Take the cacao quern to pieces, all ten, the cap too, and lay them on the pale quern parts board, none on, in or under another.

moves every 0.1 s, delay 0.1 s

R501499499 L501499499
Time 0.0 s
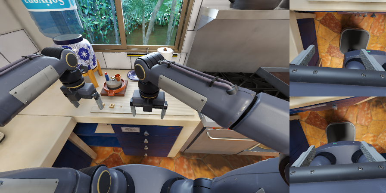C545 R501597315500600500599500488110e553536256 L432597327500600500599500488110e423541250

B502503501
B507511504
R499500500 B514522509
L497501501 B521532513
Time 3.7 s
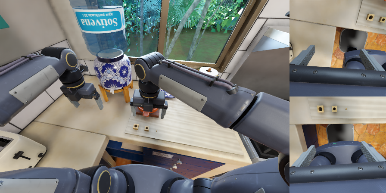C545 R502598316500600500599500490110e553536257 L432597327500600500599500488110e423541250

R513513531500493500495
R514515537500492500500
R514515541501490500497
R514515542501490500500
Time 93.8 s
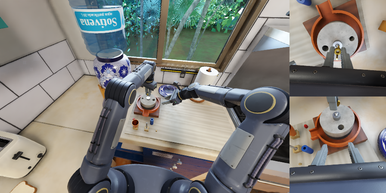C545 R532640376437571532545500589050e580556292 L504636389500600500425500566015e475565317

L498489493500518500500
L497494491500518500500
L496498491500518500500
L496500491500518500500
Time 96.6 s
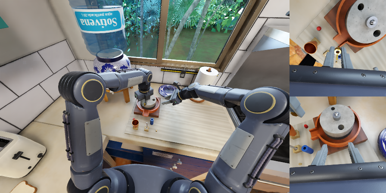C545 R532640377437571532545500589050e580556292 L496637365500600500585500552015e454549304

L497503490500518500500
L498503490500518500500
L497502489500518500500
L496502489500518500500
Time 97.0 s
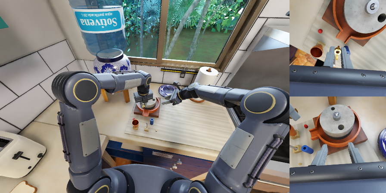C545 R532640377437571532545500589050e580556292 L495639361500600500596500527015e451549303

L496503489500518500500
L497503489499518500500
L497503489500518500500
L497506490500517500500
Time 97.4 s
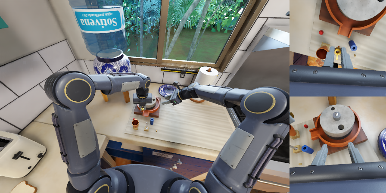C545 R532640377437571532545500589050e580556292 L494640356500600500600500497015e447548302

L497517492500513500500
L498529494500507500500
L500541496
L501546498500501500500
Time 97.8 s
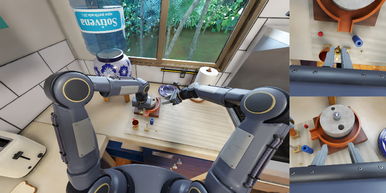C545 R532639377437571532545500589050e580556292 L493647353500600500598500481015e447549304

L501544499
L500536499e507515519
L500527499
L500518499
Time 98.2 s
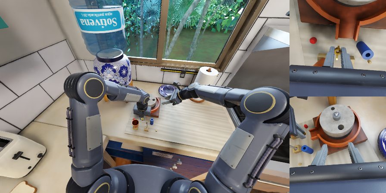C545 R532640377437571532545500589050e580556292 L493666353499600500598500480015e452555312

L499509499
hold
L499500499
hold
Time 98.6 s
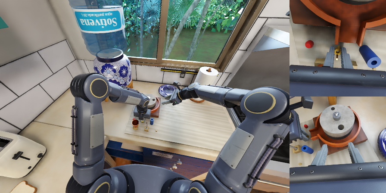C545 R532639377437571532545500589050e580556292 L493671353500600500598500480015e453557315

L500499499
hold
hold
L501499499
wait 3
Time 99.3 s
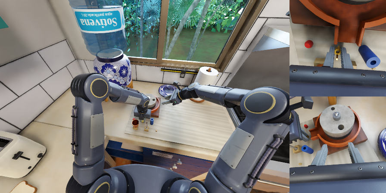C545 R532640377437571532545500589050e580556292 L494671353500600500598500480015e453557315

L499500499
L499501499
L498502499
L498503500
L497503500
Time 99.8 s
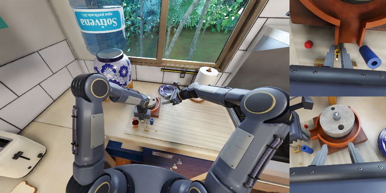C545 R532640377437571532545500589050e580556292 L493672353500600500598500480015e453557315

L498503500
L498503500
L498503500
L498503500
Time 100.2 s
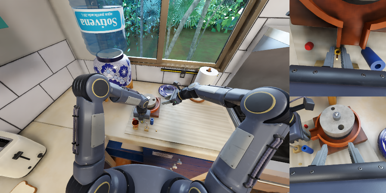C545 R532639377437571532545500589050e580556292 L493674353500600500598500480015e453558316

L499499499
hold
hold
hold
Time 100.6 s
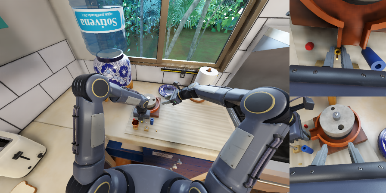C545 R532639377437571532545500589050e580556292 L493674353500600500598500480015e453558316

hold
hold
L500499499500500499514
L500499499500500499513
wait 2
